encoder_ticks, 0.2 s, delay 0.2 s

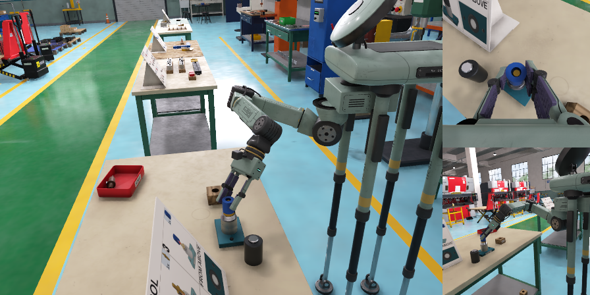R joints 22 106 -78 125 -112 70 69, 622 380 121, 51 49 -71, 69 -72 0, 34. Torso joints 618. Base. Camera 624 1212 702, 1 -90 -44, -100 1 -4
2297,3250,1159,3474,777,2849,2833,34,618,0,0,2048

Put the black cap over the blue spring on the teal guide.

2297,3249,1158,3475,775,2848,2834,60,618,0,0,2048
